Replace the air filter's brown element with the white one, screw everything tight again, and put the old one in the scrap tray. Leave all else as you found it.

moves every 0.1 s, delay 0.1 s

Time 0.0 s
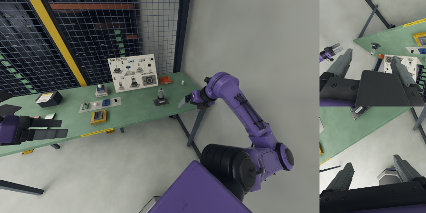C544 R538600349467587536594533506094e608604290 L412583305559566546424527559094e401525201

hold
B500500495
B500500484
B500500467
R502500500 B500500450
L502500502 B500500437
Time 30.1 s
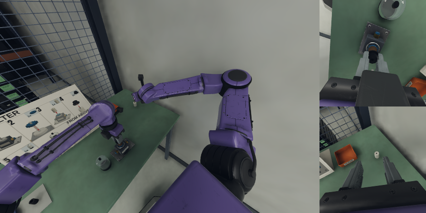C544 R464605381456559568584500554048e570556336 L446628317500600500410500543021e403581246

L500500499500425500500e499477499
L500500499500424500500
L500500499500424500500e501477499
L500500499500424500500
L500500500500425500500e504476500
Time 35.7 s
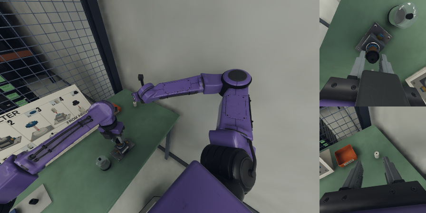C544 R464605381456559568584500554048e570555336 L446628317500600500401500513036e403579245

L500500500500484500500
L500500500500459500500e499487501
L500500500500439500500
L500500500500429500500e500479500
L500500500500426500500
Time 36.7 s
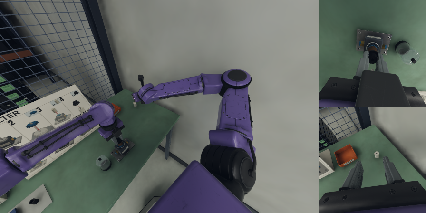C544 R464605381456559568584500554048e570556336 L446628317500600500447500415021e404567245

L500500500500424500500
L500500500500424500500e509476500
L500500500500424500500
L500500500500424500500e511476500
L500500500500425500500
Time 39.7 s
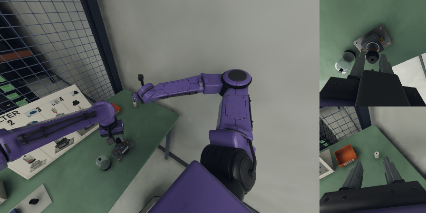C544 R464605381456559568584500554048e570556336 L446628317500600500599500511036e415544245

L500500500501578500500e481527500
L500500500501578500500
L500500500501577500500e485527500
L500500500500577500500e487528500
L500500500500578500500
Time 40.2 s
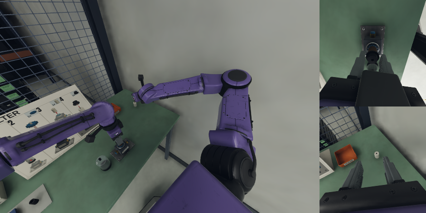C544 R464605381456559568584500554048e570556336 L446628317500600500562500421036e408554245

L499500500500578501500e490528500
L500500500500578500500
L500500499500578500500e493529501
L500500500500578500500
L500500500501578500500e494528499
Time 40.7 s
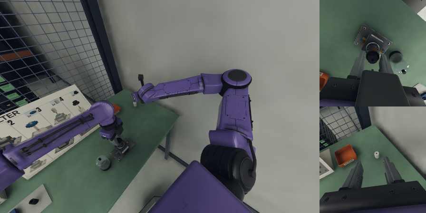C544 R464605381456559568584500554048e570556336 L446628317500600499465500406036e404564245

L500500500501578500500
L500500500501578500500e497528500
L500500499500578500500
L500500500500575500500e500528500
L500500500500559500500
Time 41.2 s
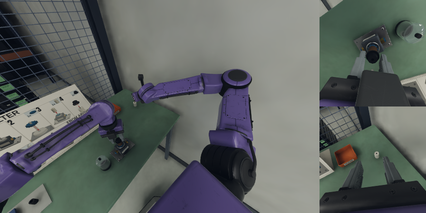C544 R464605381456559568584500554048e570556336 L446628317500600500402500480036e403574245

L500501500500541500476
L500501500500523500500
L500500500500509500500
L500500500500484500500
L500500500500459500500e499487500
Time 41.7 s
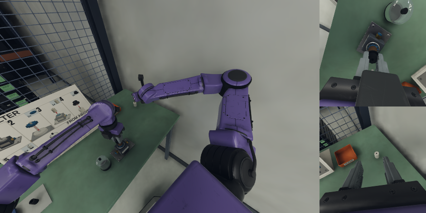C544 R464605381456559568584500554048e570556336 L446628317500600500403500526021e403580245

L500500500500439500500
L500500499500429500500e499479499
L500500499500426500500
L500500499500425500500e501476499
L500500499500425500500
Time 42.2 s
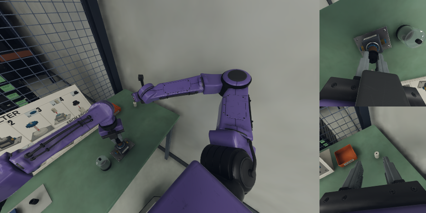C544 R464605381456559568584500554048e570556336 L446628317500600500413500450021e403574245

L500500500500424500500e504474499
L500500500500424500500
L500500500500424500500e507474500
L500500500500424500500
L500500500500424500500e509475500
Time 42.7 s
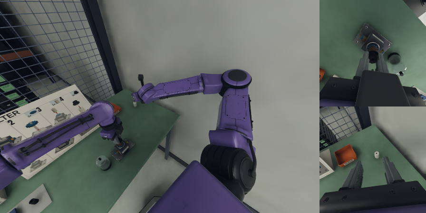C544 R464605381456559568584500554048e570556336 L446628317500600500484500401021e404563245

L500500500500424500500
L500500500500425500500e511476500
L500500500500425500500
L500500500500425500500e514476500
L500500500500424500500
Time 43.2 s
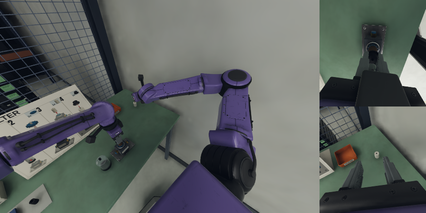C544 R464605381456559568584500554048e570556336 L446628317500600500574500432021e408553245

L500500500500424500500e517477500
L500500500500424500500
L500500500500424500500
L500500500500424500500e523477500
L500500500500424500500
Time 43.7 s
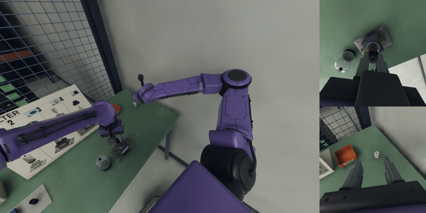C544 R464605381456559568584500554048e570556336 L446628317500600500597500524021e415544245

L499500500500424500500
L499500500500428500500e526481500
L499500500500446500500
hold
hold
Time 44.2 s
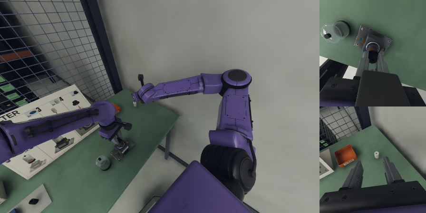C544 R464605381456559568584500554048e570556336 L446628317500600500537500593021e424536245

hold
hold
hold
L499500500500509500515
L499500500500520500500
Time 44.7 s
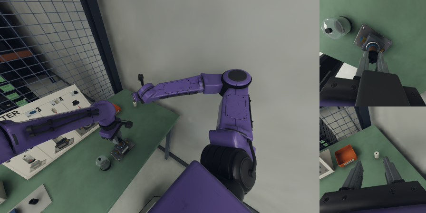C544 R464605381456559568584500554048e570556336 L446628317500600500525500597021e425535245

L500500500500539500500e485510500
L500500500500556500500
L501500500500568500500e474520500
L500500500500575500500
L500500500500577500500e474525500
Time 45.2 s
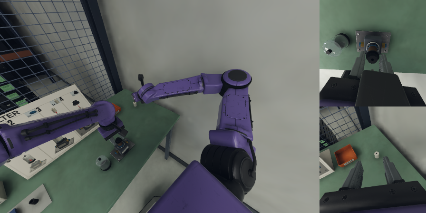C544 R464605381456559568584500554048e570556336 L446628317500600500568500573036e420539245

L499500500501578500500
L500500500501578500500e478526500
L500500500500578500500
L500500500500577500500e482528501
L500500500500577500500
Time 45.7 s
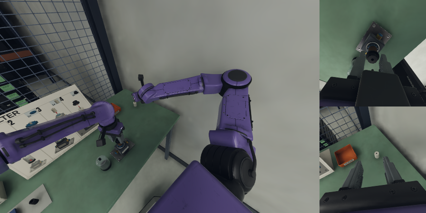C544 R464605381456559568584500554048e570556336 L446628317500600500596500471036e411548245

L500500500500577500500e485529500
L499500500500578500500
L500500500500578500500e489528500
L499500500501578500500
L500500500501578500500e490528499
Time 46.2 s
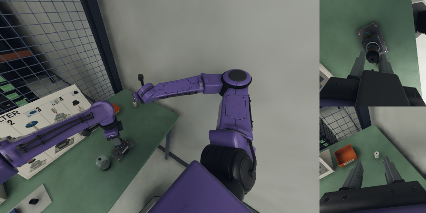C544 R464605381456559568584500554048e570556336 L446628317500600500536500407036e406558245

L500500500501578500500
L500500500500578500500e494528500
L500501500500578500500
L500501500500578500500e498528502
L500501500500578500500
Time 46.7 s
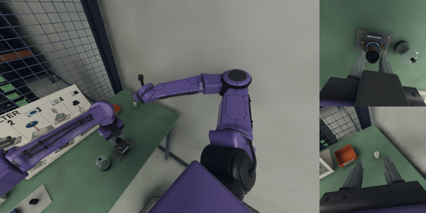C544 R464605381456559568584500554048e570556336 L446628317500600500431500427036e403569245

L500500499500578500500e499527501
L500500499501575500500
L500500499501560500500
L500500500501541500476
L500500500500523500500e501510500
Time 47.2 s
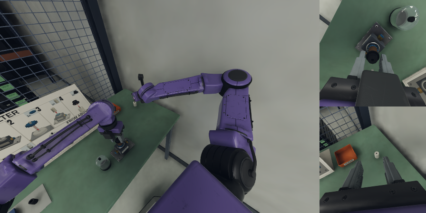C544 R464605381456559568584500554048e570555336 L446627317500600500400500507036e403577245

L500500500500509500500
L500500500500484500500
L500500500500459500500e499487501
L500500500500439500500
L500500500500429500500e500477500
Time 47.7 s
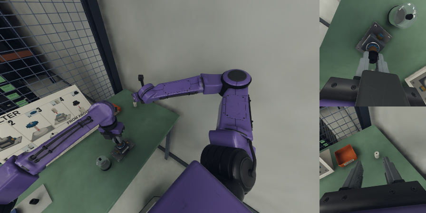C544 R464605381456559568584500554048e570556336 L446628317500600500400500504021e403579245

L500500500500426500500
L500500500500425500500e502476500
L500500500500425500500
L500500500500424500500e504476500
L500500500500424500500
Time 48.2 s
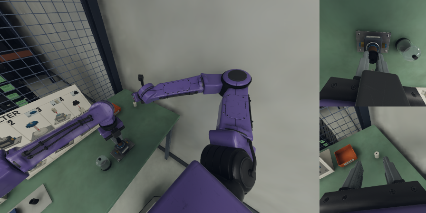C544 R464605381456559568584500554048e570556336 L446628317500600500432500427021e403569245

L500500500500424500500e506476500
L500500500500424500500
L500500500500424500500e508475499
L500500500500424500500
L500500500500425500500e511475499
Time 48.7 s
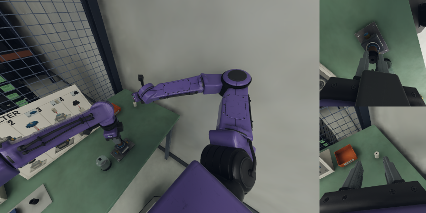C544 R464605381456559568584500554048e570556336 L446628317500600500533500406021e406560245

L500500500500425500500
L500500500500425500500e514476500
L500500500500424500500
L500500500500424500500
L500500500500424500500e520475500
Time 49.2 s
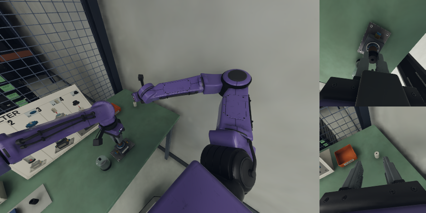C544 R464605381456559568584500554048e570556336 L446628317500600500597500475021e411550245

L500500500500424500500
L500500500500424500500e521478499
L500500500500424500500
L500500500500424500500
L500500500500428500500e525481500
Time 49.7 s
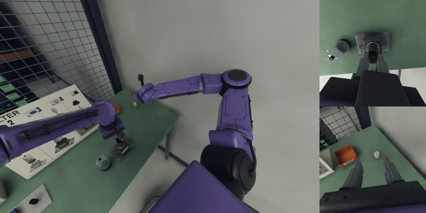C544 R464605381456559568584500554048e570556336 L446628317500600500574500568021e419540245

L499498500501447500500
L499497500501468500500
hold
L500497500500495500500
hold
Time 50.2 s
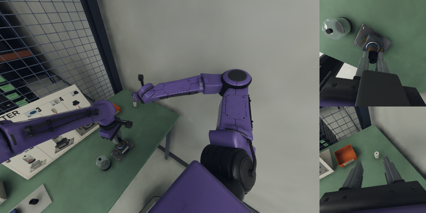C544 R464605381456559568584500554048e570556336 L446627317500600500525500597021e425535244

hold
L500500500
hold
R499500498 L500499499
R497504486 L499490499
R494509472501501500500 L497481498
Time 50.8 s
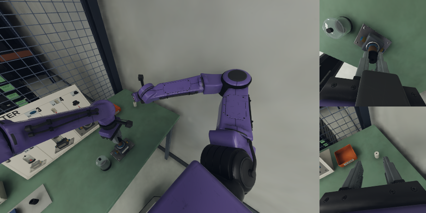C544 R464605381456559568584500554048e570556336 L446627317500600500525500597021e426535245

R490515453 L487477492
R487519439501502500500e474491506 L474480483
R484521430e464488507 L459487473
R483522426501502500500e453486507 L448494466e466489466
R483523425500502500500e443484505 L442499462e463491463
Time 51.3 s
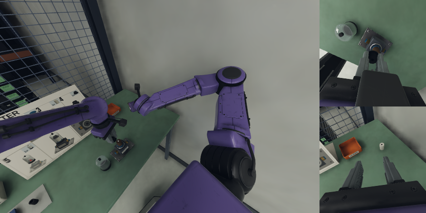C544 R460610365457558569585500553048e563553337 L440620313500600500525500597021e422530239

R483524425501502501500e434484502 L441501462e464494462
R484524425500502501500e425486497 L448502467e471496467
R484524425500502501500e418488491 L459501473e478498473
R484523425500502500500e414491484 L474501482
R485523427500502500500e413495476
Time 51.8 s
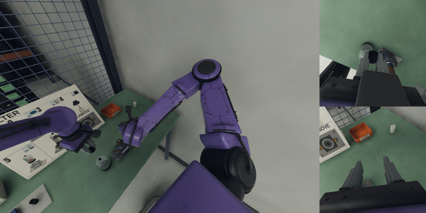C544 R455618340458558570586500551048e539547338 L422620301500600501525499597021e410528226

R487521435e423498473
R489517448500501500500e438500474
R493510466500501500500e460501481
hold
hold
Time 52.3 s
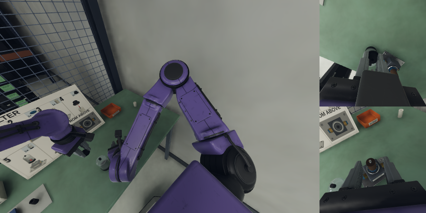C544 R450626315460557572587500549048e512546329 L417620298500600500525500597021e408528224

R500501498
hold
hold
R497506506
R493513513
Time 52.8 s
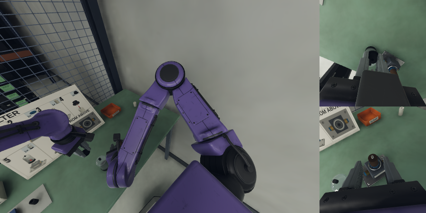C544 R449627312460558572587500548048e509546328 L417620298500600500525500597021e408528223

R491518519
R490519520
R492515516
R494510511
Re502508504
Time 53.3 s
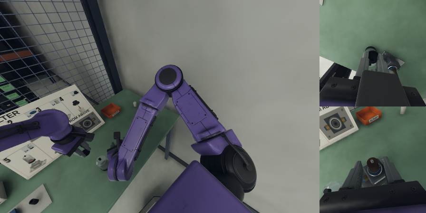C544 R446633317461558572588500548048e509550330 L417620298500600500525500597021e408528223

hold
hold
R500500501500500501468
hold
hold
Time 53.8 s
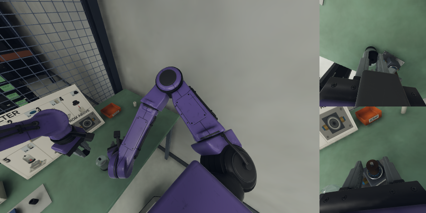C544 R445634319460557572587500549034e510552331 L417620298500600500525500597021e408528223

hold
hold
R500500500500500500492
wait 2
R500488500
R500475500
R500461500e519478500
R498456504e524478502
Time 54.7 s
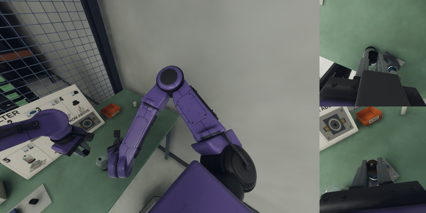C544 R445631319460557572587500549022e511550331 L417620298500600500525500597021e408528223

R491464519500498500500e529490508
R482478537500496500500e531503514
R474495554501494500500e529515518
R469506563501493500500e525522518
R468513567501492500500e520524516
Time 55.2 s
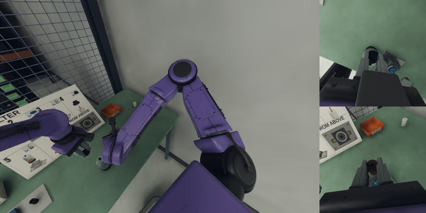C544 R441620327458558570586500551022e521547335 L417620298500600500525500597021e408528224

R467515567501491501500e515523513
R466516567501491501500e510522511
R466518567501490501500e504521508
R465518567501490501500e499521506
R465519567501490501500e493522504
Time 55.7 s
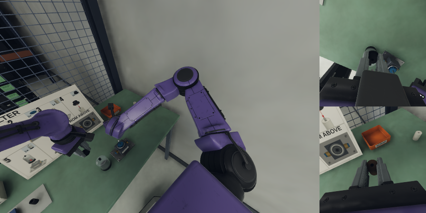C544 R428625352451557566581500559022e526555339 L417620298500600500525500597021e408528223

R464519566500490501500e486520501
R464519565500490500500e480522499
R463518564501489500500
R463518561501489501500
R467516552501490501500
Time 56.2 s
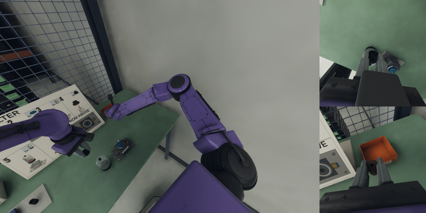C544 R416632374444557561574500568022e520563339 L417620298500600500525500597021e408528223

R473513541501492501500
R482507526
hold
R495500505
hold
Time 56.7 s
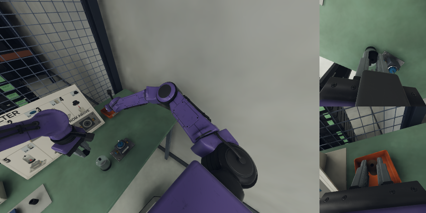C544 R405637392438556555566500575022e510569336 L417620298500600500525500597021e408528223

hold
hold
R500509499
R500517498
R501525498
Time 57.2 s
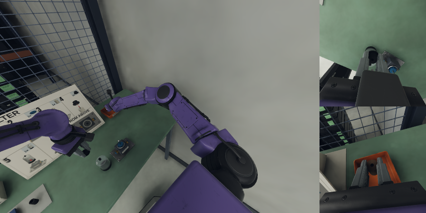C544 R404638393438556555566500575022e509570336 L417620298500600500525500597021e408528223

R501527499e499522501
R501524500
R501520500
R501512500 L500500500
R500507499
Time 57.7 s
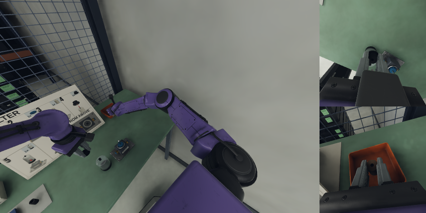C544 R405647392438556555566500575022e509577335 L417621298500600500525500597021e408528223

hold
hold
hold
hold
R500501500499500500520
hold
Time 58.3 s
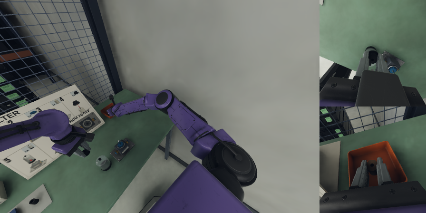C544 R405648392438556555566500575025e508578335 L417621298500600500525500597021e408528224

hold
hold
R502492498
R505480496
R512466495
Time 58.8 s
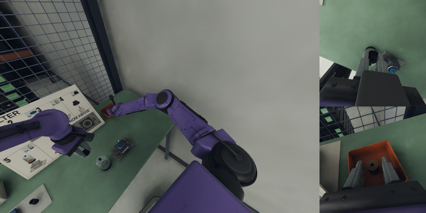C544 R405648392438556554566500575042e508578335 L417621298500600500525500597021e408528223

R521457496500502500500
R535461502500504500500
R552474510500508500500e549475514
R566489518499511499508e554487515
R574501523499514499500
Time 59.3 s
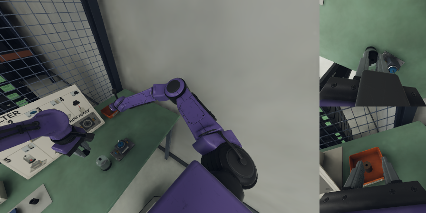C544 R416635393440556557569500572042e519567340 L417620298500600500525500597021e408528224

R577508524499515499500
R578514523499515499500
R572516520499514499500
R561517516499512500500e539509503
R545514512499510500500e529508501
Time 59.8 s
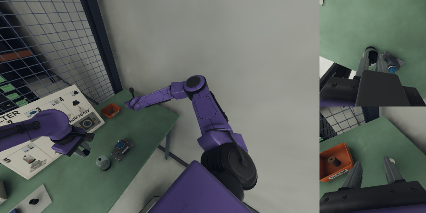C544 R444638401452557566581500559050e539566343 L417620298500600500525500597021e408528223

R527510507
hold
hold
hold
hold
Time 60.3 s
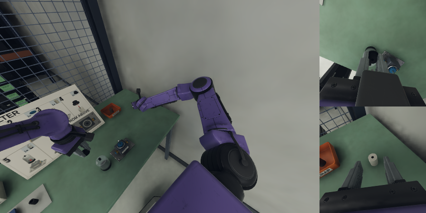C544 R453641403456558569585501553050e546567344 L417620298500600500525500597021e408528223

hold
R497505505
R494509510
R491514514
R490517516
R490517516
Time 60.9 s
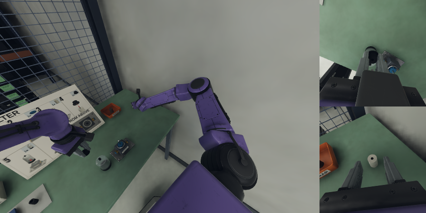C544 R451643406457558569585501553050e544568344 L417620298500600500525500597021e408528223

R491515514
R493511511
R495508508
hold
hold
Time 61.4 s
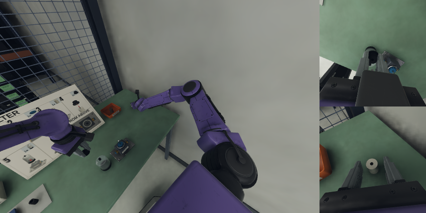C544 R448648411457558569585501553050e537572344 L417620298500600500525500597021e408528223

R500501501
R500501500501500499466
R500500500
R500500500
R500500500500500500500
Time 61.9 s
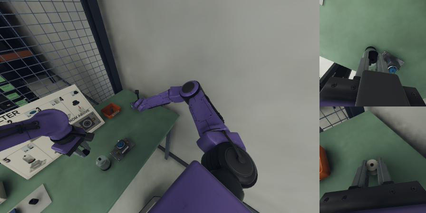C544 R448649411457558569585500553023e536572344 L417620298500600500525500597021e408528223

hold
R500500500500500500492
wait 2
R500487500
R500474499e509488500
R500460493e514479499
R500455485
